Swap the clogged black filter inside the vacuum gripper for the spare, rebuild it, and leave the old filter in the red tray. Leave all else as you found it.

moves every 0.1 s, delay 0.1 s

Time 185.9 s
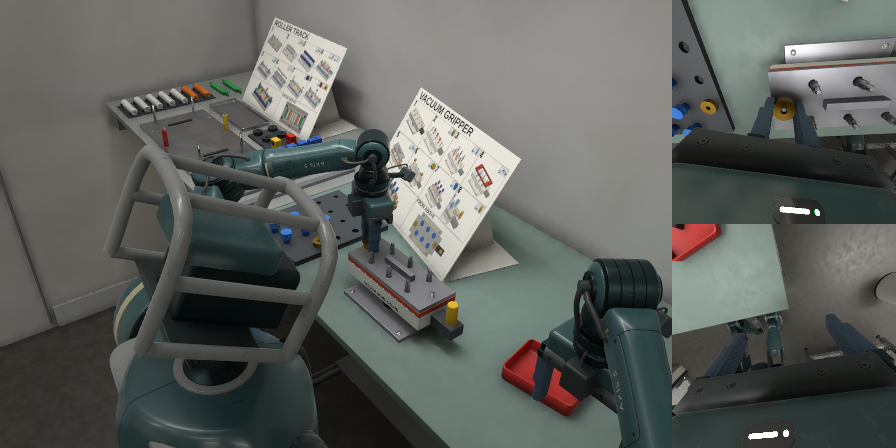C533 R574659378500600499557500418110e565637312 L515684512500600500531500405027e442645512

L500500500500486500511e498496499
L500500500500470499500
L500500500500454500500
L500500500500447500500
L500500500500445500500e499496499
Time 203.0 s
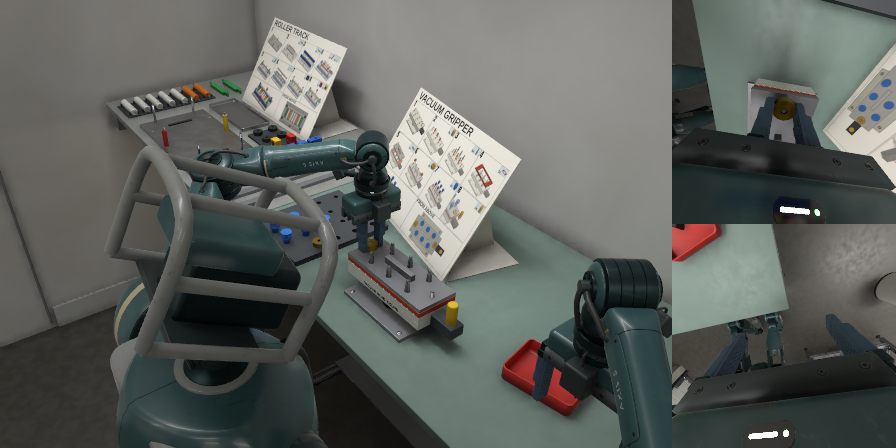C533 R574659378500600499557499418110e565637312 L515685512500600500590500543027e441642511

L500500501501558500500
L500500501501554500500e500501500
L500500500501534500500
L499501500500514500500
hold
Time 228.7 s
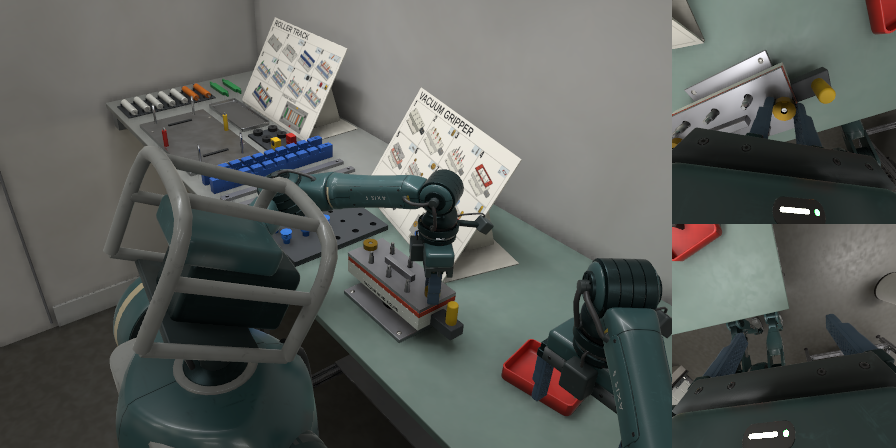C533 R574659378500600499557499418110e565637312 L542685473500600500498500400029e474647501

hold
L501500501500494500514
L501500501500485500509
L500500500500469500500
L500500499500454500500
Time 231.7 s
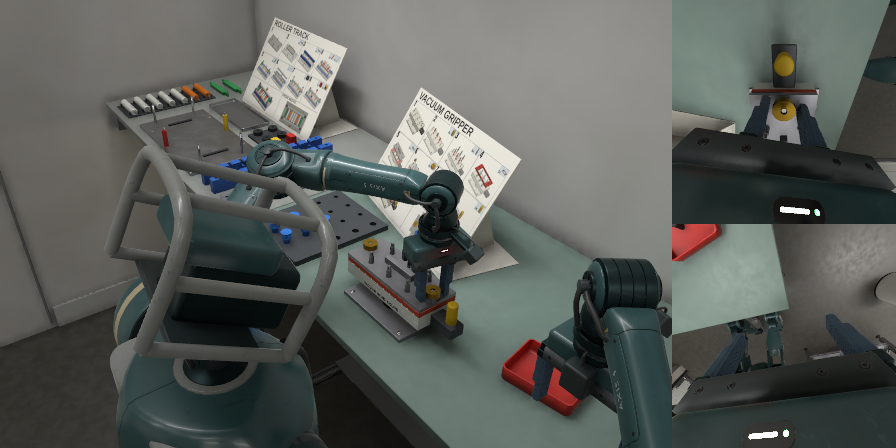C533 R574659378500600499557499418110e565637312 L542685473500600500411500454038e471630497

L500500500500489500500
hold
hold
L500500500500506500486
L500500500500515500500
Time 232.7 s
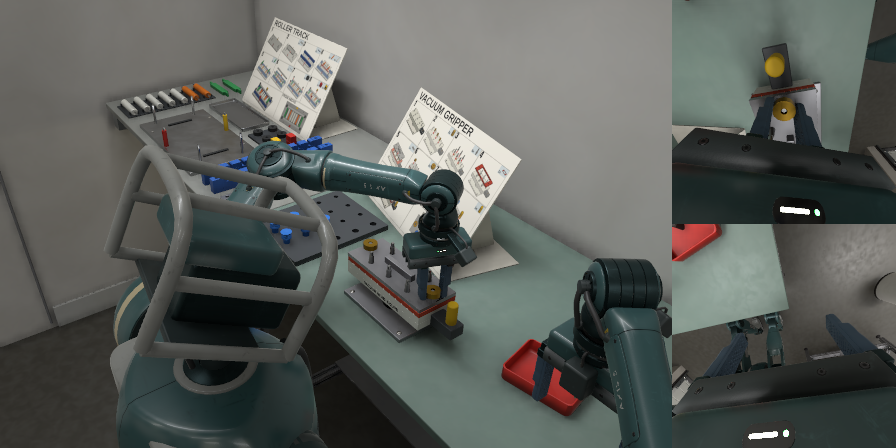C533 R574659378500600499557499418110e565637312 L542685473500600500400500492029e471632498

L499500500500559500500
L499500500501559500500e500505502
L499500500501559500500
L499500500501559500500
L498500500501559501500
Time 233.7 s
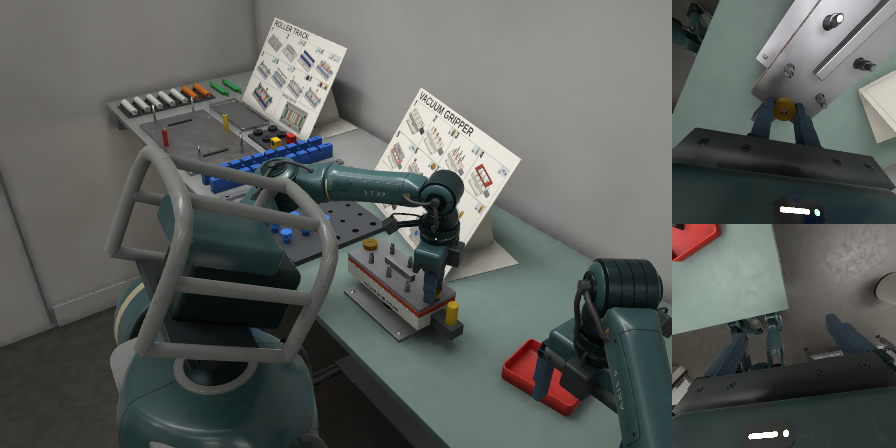C533 R574659378500600499557500418110e565637312 L542685473501600500556500583027e473641500

L499501501501559501500
L499501501501558501500
L499501501501559500500
L499501501501559500500
L499501501501559501500e501502500
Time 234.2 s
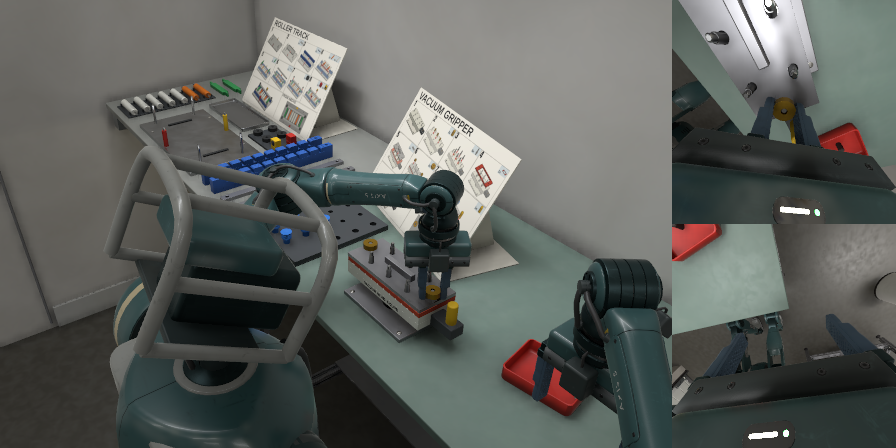C533 R574659378500600499557500418110e565637312 L542685473500600500599500486027e474644501

L499501501501559501500
L499501501501558501500
L499501501501558501500
L499501501501555500500
L500501500501534500500
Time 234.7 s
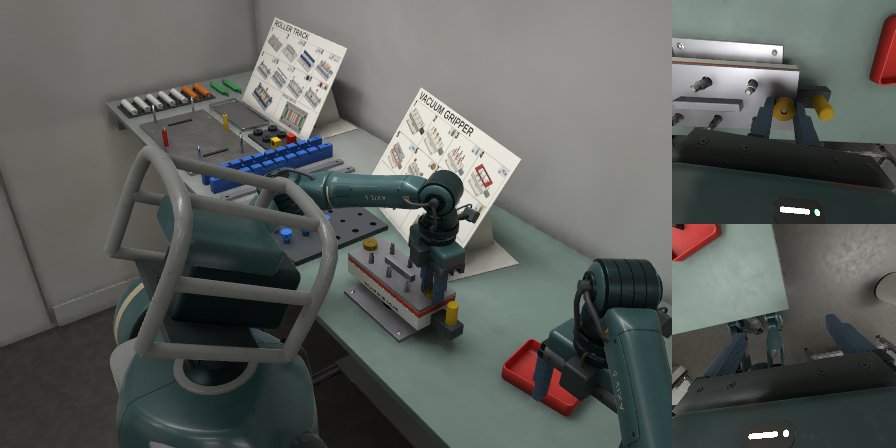C533 R574659378500600499557500418110e565637312 L542685473500600500532500405027e474647501

L500500500500513501500
hold
L500500500500500500500
hold
L500500500500499500514
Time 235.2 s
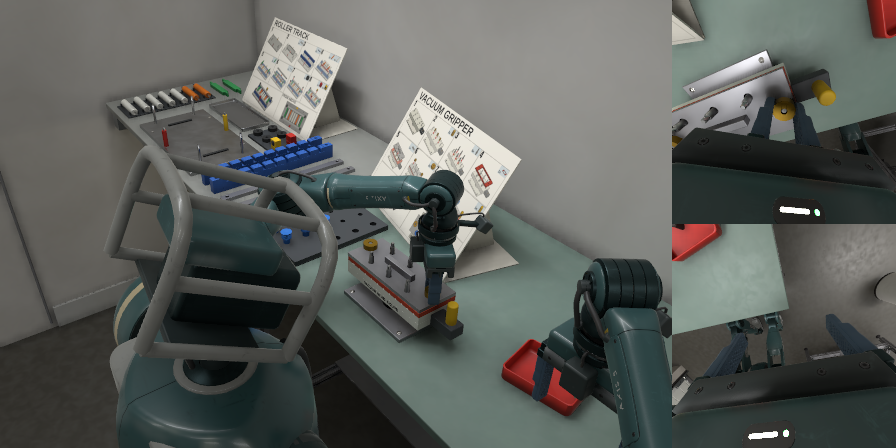C533 R574659378500600499557499418110e565637312 L542685473500600500501500400027e474648501

L500500500500494500511
L500500500500486500500
L500500500500469500500
L500500500500454500500e497494500
L500500500500447500500
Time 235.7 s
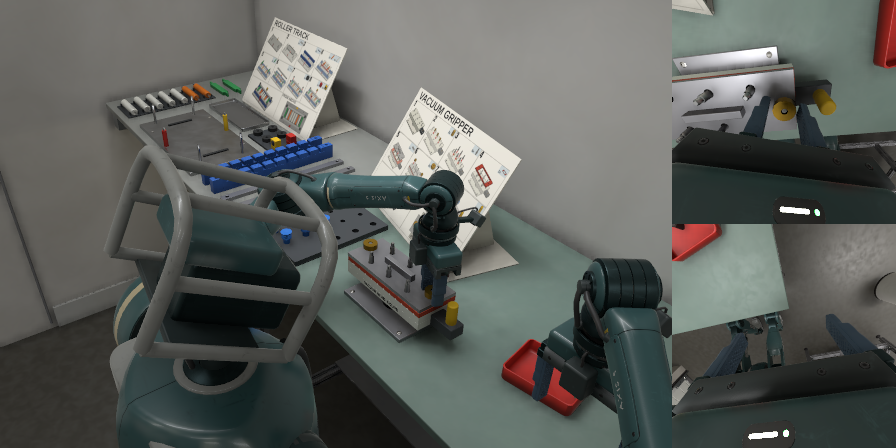C533 R574659378500600499557499418110e565637312 L542685473500600500536500407038e474647501

L500500500500445500500
L500500500500444500500
L500500500500445499500
L500500500500445499500
L500500501499445500500e498492499
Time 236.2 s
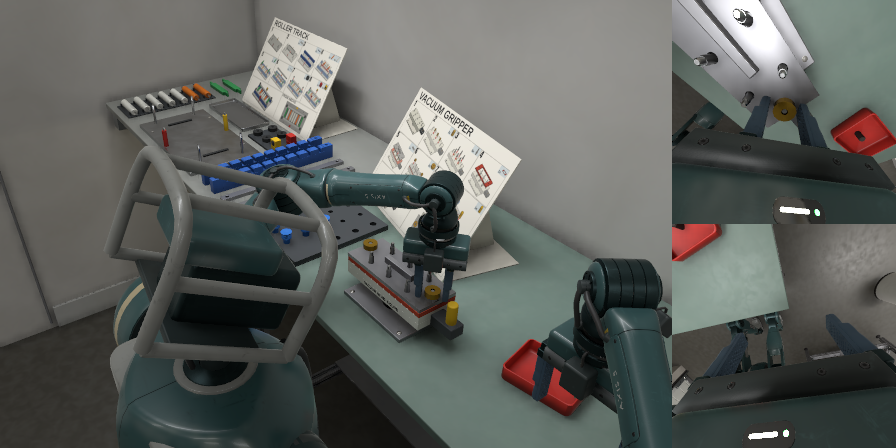C533 R574659378500600499557499418110e565637312 L542685473500600500599500484038e474645501

L500500500499445500500
L500500500500445500500
L500500500500445500500
L500500500500445500500
L500499500500445500500
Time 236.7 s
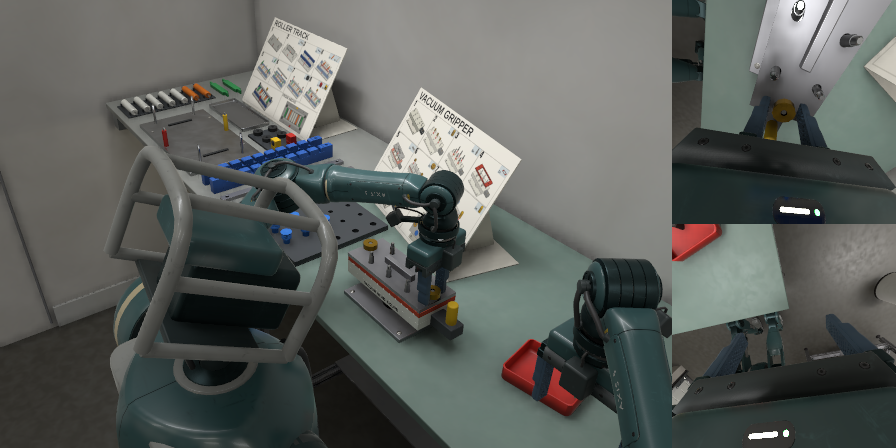C533 R574659378500600499557499418110e565637312 L542685473500600500564500577038e473641500

L500500500500445499500
L500500500500445499500
L500500500499445500500e498491498
L500500500499445500500
L500500500500445500500
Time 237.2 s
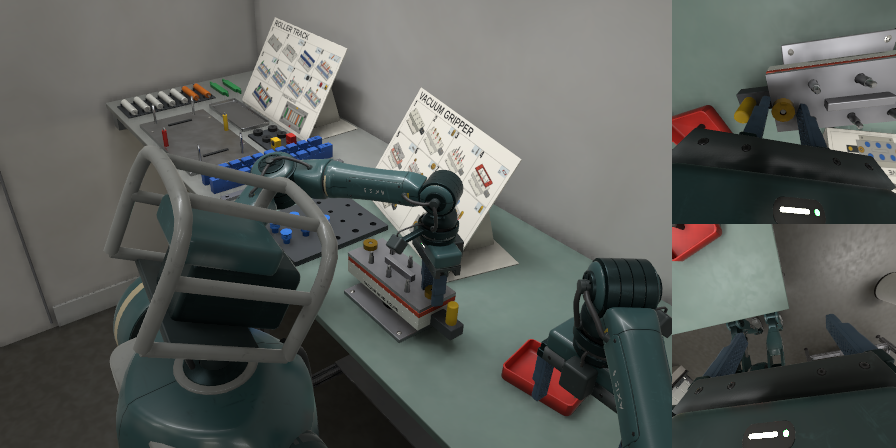C533 R574659378500600499557499418110e565637312 L542685473500600500465500594038e472638500

L500500500500445500500
L500500500500444500500
L500500500500444500500
L500500500500449500500
L500500500500468500500
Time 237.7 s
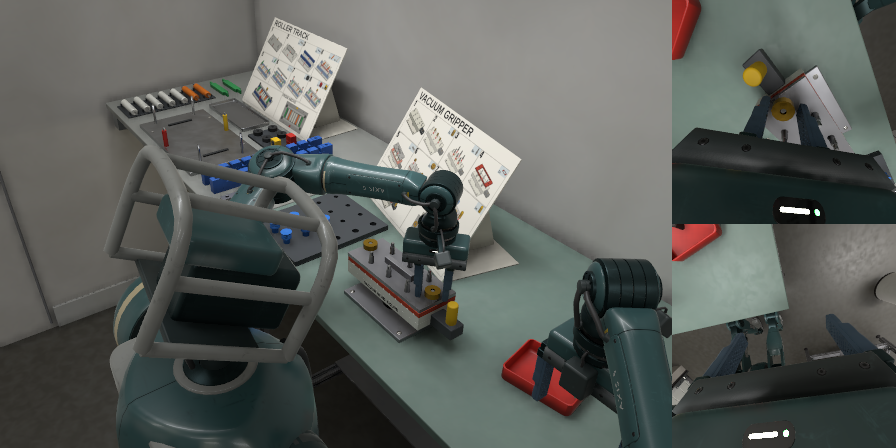C533 R574659378500600499557499418110e565637312 L542685473500600500401500517038e471634498

L500500500500489500500
hold
hold
L500500500500506500485e499497499
L500500500500515500500
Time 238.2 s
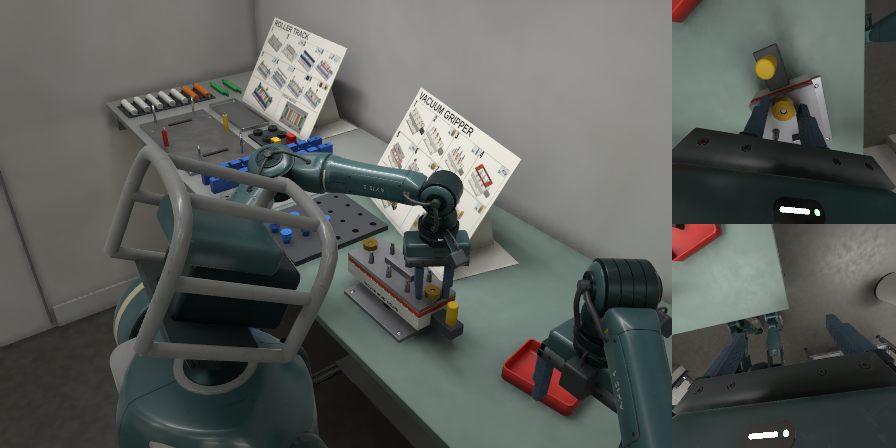C533 R574659378500600499557499418110e565637312 L542685473500600500400500499038e471633498

L500500500500532500500
L499500500500548501500
L499500500500556500500
L499500500500559500500
L499500500500558500495
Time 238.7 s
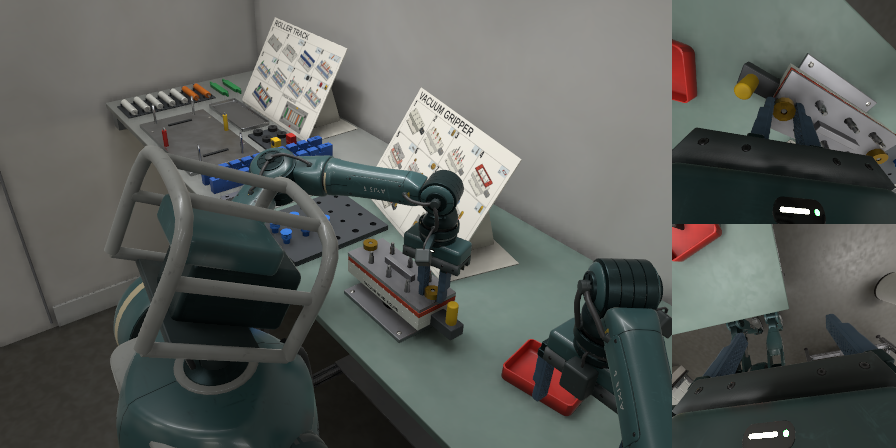C533 R574659378500600499557500418110e565637312 L542685473500600500429500570027e471635499

L499500500500557500500
L499500500501558500500e501505501
L499500500501558500500
L499500500501559500500
L499500501501558501500
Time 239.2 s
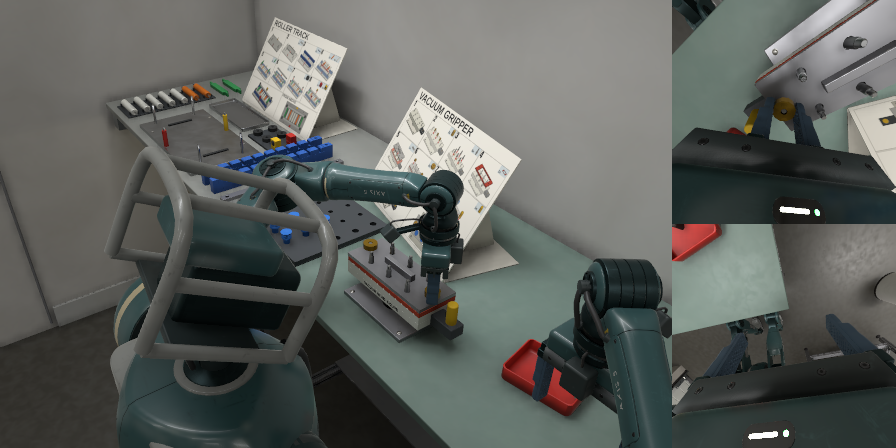C533 R574659378500600499557499418110e565637312 L542685473501600500530500596027e472640500

L499500501501558501500
L499500501501558500500
L499500501500558500500e500503501
L499500501501558500500
L499500501501558500500
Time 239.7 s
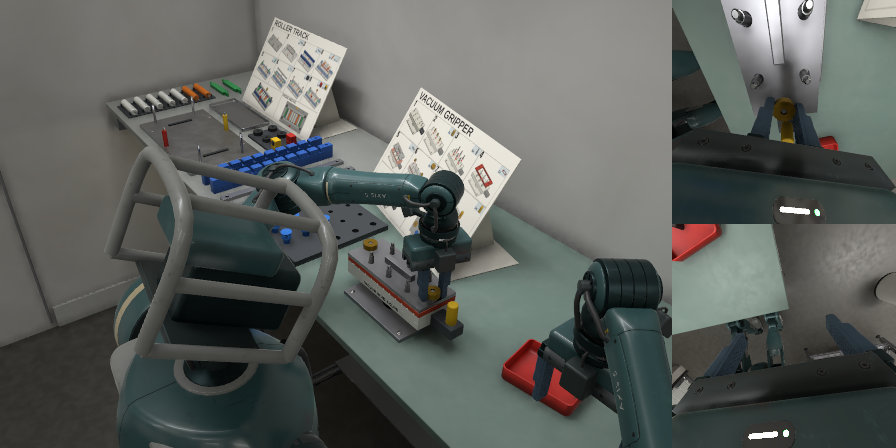C533 R574659378500600499557500418110e565637312 L542685473500600500599500517027e473643500

L499500501500558500500
L499500501500558500500
L499500501501553500500
L499500501501533500500
hold
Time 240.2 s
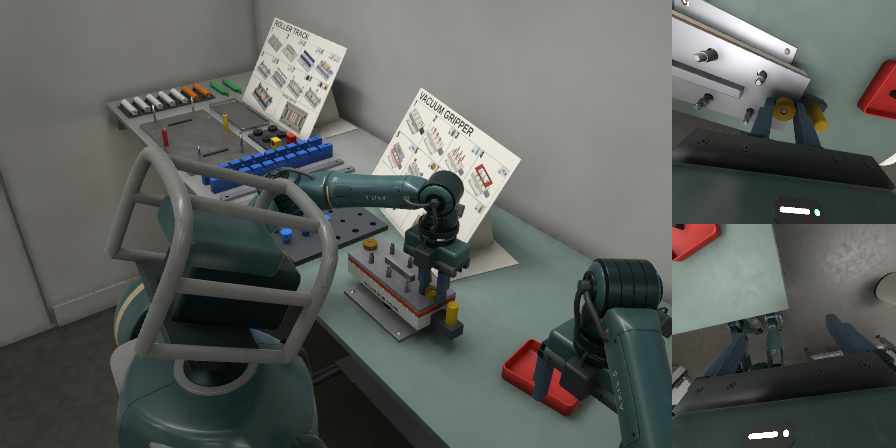C533 R574659378500600499557500418110e565637312 L542685473500600500566500425027e474646501

L499500501500502500500
hold
hold
L499500501500505500500
L499500501500512500500
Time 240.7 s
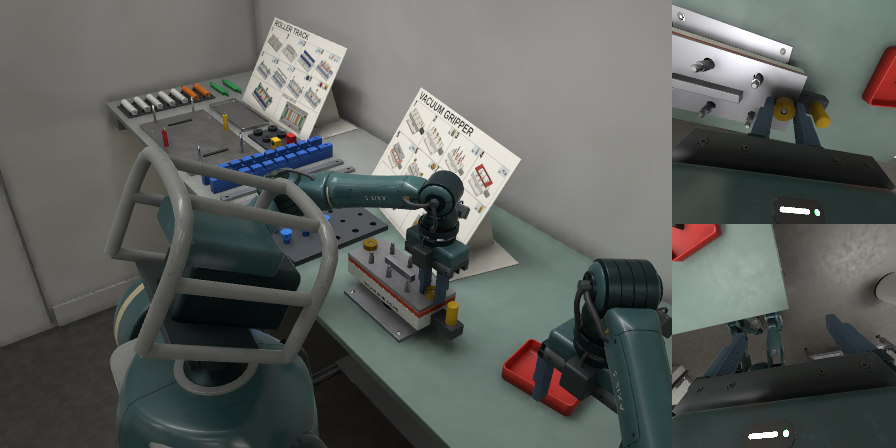C533 R574659378500600499557500418110e565637312 L542685473500600500561500421027e474647501

L499500501500524500500e500498500
L499500501501531500500
L499500501501522500500
hold
hold
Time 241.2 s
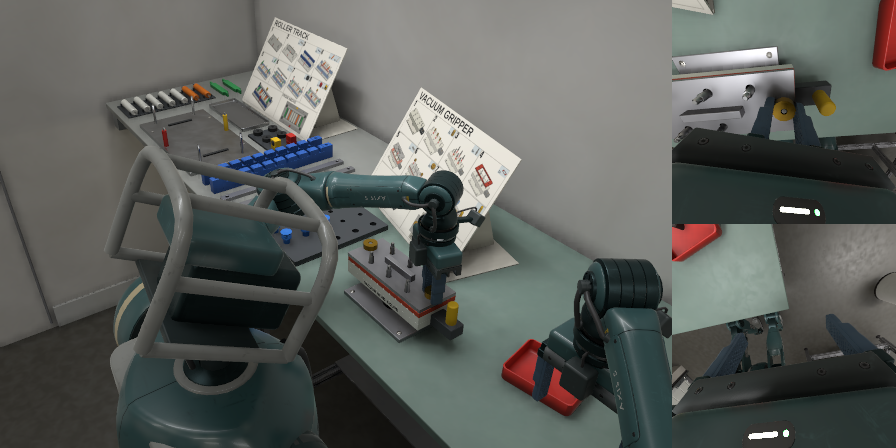C533 R574659378500600499557500418110e565637312 L542685473501600500527500404027e474647501

hold
L499500500500500501514
hold
hold
hold
L501494500
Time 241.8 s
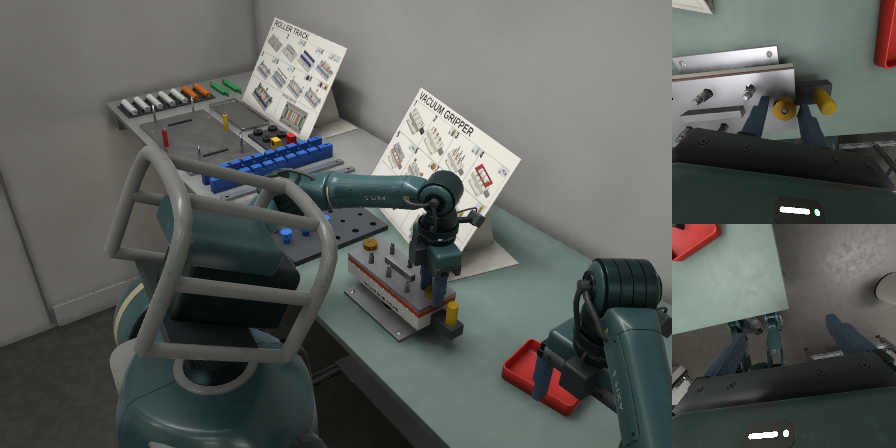C533 R574659378500600499557499418110e565637312 L542685473500600500527500404041e474647501

L500484500
L497474505500499500500e495479497
L492469513500495500500e487473499
L485474525500490500500e478477504
L477486539500486500500e469488512
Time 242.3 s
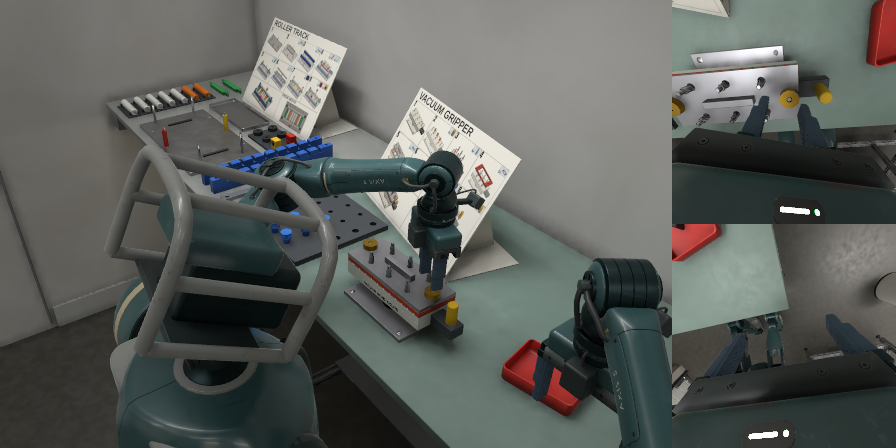C533 R574659378500600499557500418110e565637312 L540675476500600500530500405041e472639500

L473497546500484500500
L472504547500483500500
L472507547500482500500
L472508547500483500500
L472508547500483500500
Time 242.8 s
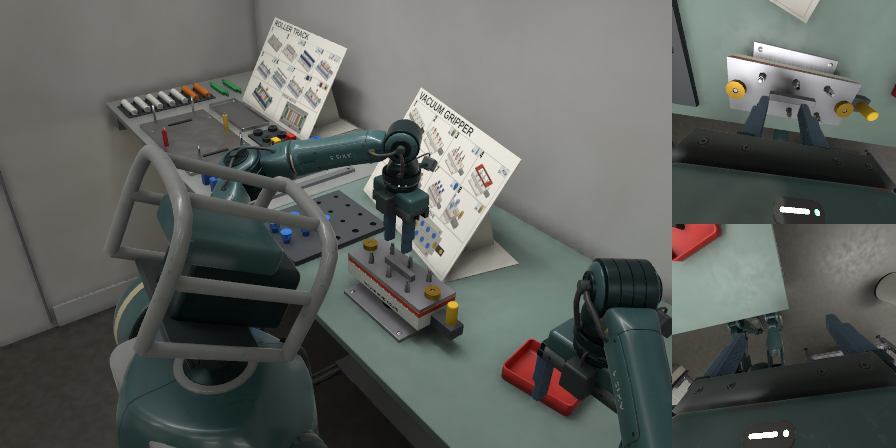C533 R574659378500600499557500418110e565637312 L526673500500600500557500418041e454639508

L473508546500483500500
L472508547500482500500e474504505
L472508547500483500500
L472506547501483500500
L472507547501483501500
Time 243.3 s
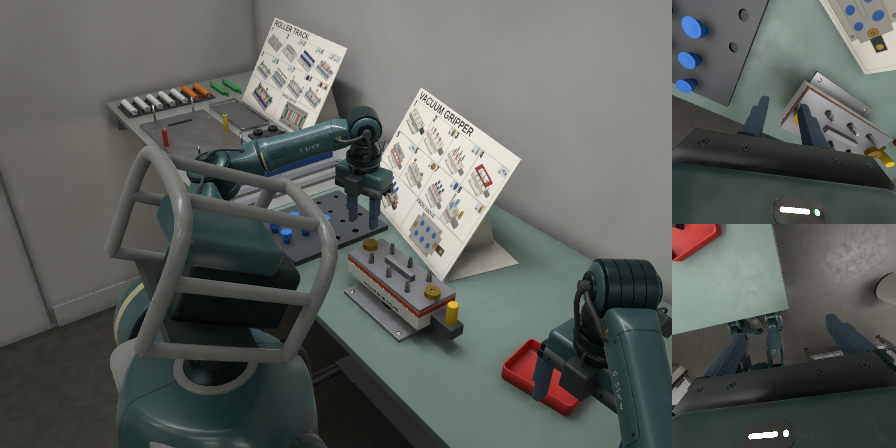C533 R574659378500600499557500418110e565637312 L511677526501600499581499441041e439643512

L472509547500483500500
L473510546500483500500
L475513542501483500500
L480518534501484500500
L485520525500487500500
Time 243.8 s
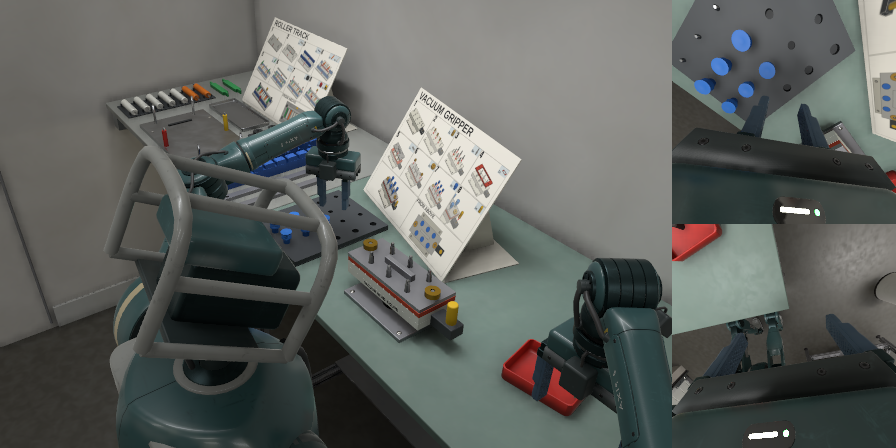C533 R574659378500600499557500418110e565637312 L495683550500600500595500470041e433647513

L492521515500492500500
L497518507
L499512502501499500500
L499506500
hold
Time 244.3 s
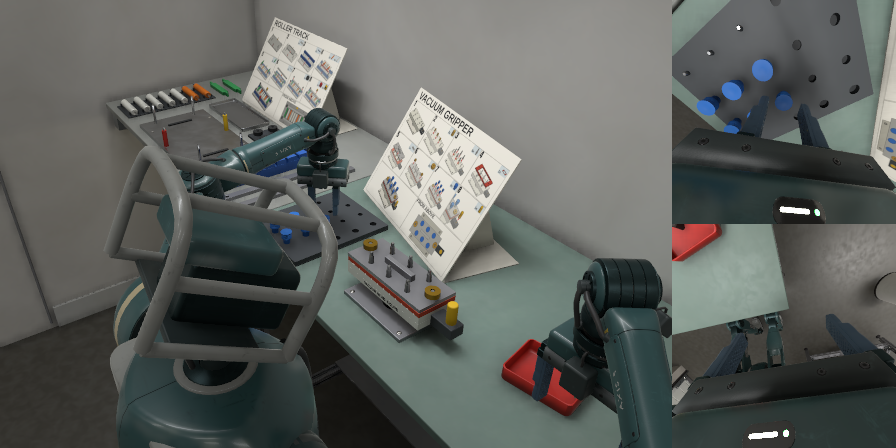C533 R574659378500600499557499418110e565637312 L491693558500600500599500483041e432651514

L501501500
L501500500
hold
hold
L501504499
L501508498
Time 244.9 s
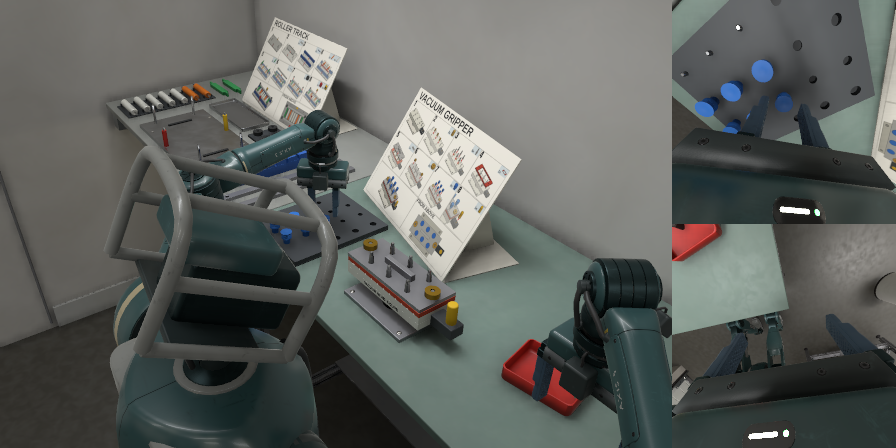C533 R574659378500600499557499418110e565637312 L491693558500600500599500484041e431651514

L500511499
L500511500
L500510500
L500508500
L500504500
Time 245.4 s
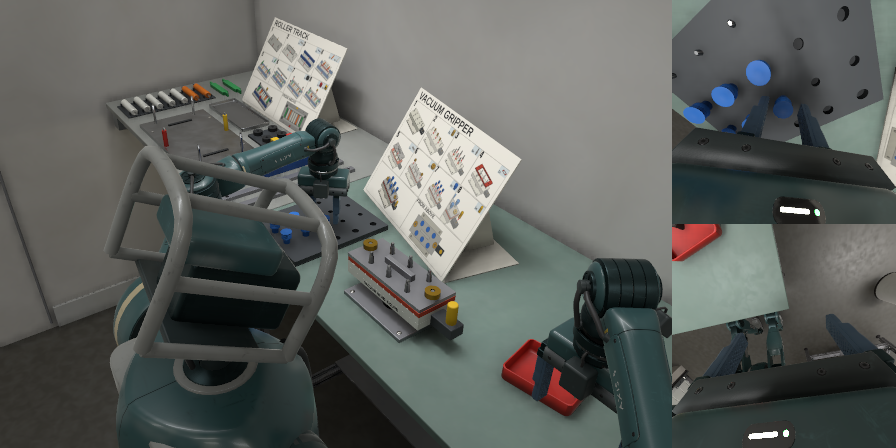C533 R574659378500600499557499418110e565637312 L491698558500600500599500484041e431653514

hold
hold
L500500500500500500475
hold
hold
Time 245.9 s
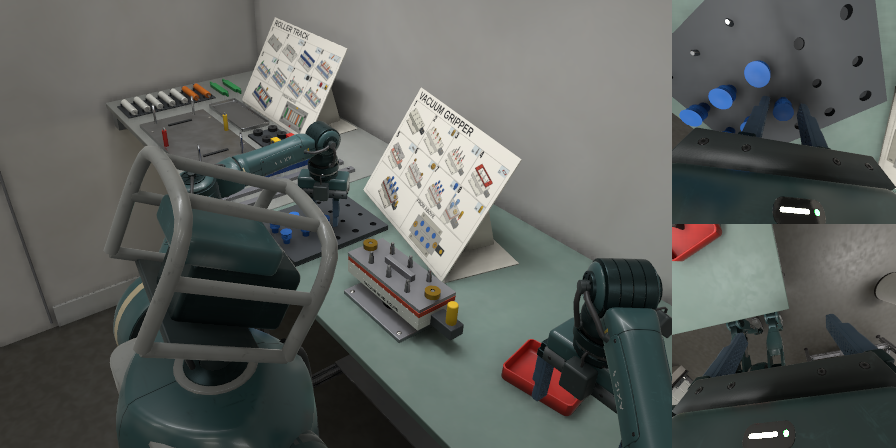C533 R574659378500600499557499418110e565637312 L491699558500600500599500484035e430653514

hold
hold
hold
L500495500
L500487500500500500490
L501476498
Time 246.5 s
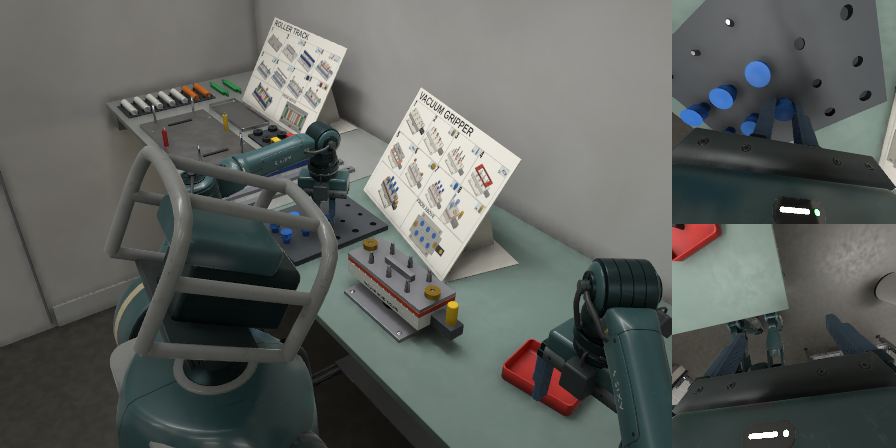C533 R574659378500600499557499418110e565637312 L491699558500600500599500484024e431653514

L503465496e507484498
L509463487e508482497
L518470474
L525479464
L529486459
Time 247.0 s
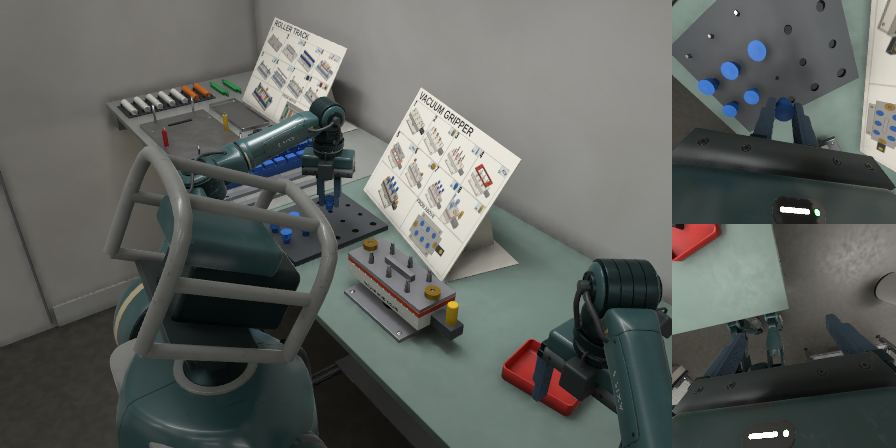C533 R574659378500600499557499418110e565637312 L496683551500600500599500484023e434646513

L530490457
L530491457
L530490457
L530491457e522489495
L530491457e523488493
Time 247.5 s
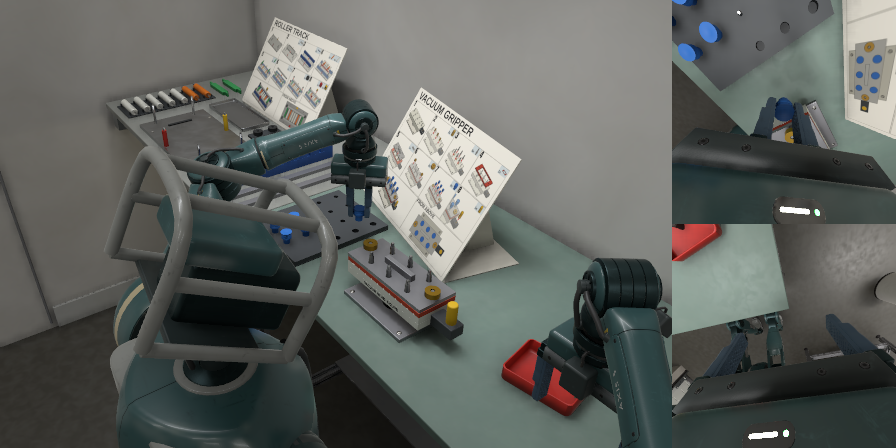C533 R574659378500600499557499418110e565637312 L512676528500600501599500484023e442643511

L530491457
L530491458
L530491458
L529491458
L529491459
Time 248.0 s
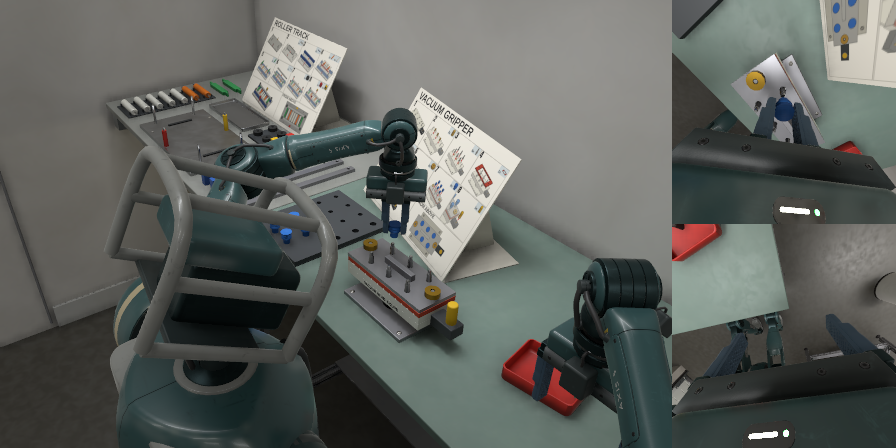C533 R574659378500600499557499418110e565637312 L528671505500600501599500484023e456637506

L526493462
L523498467
L516506477e516497490
L508514490
L502516498
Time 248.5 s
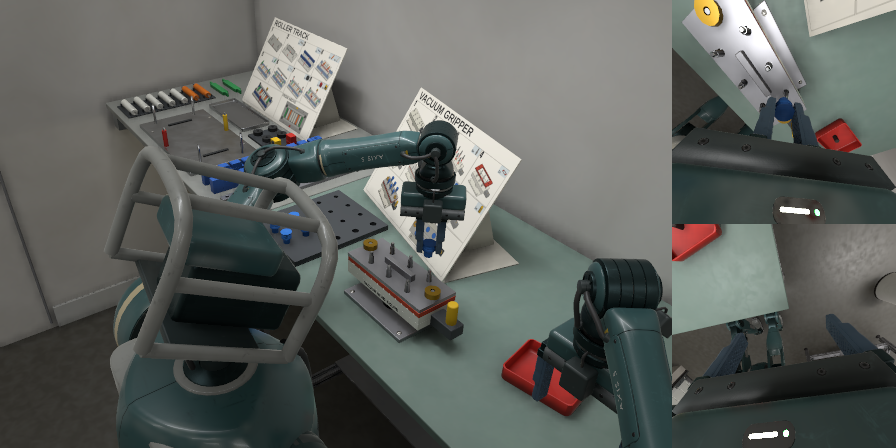C533 R574659378500600499557499418110e565637312 L542669486500600501599500484023e470634499

L500512500
L500506500
hold
hold
hold
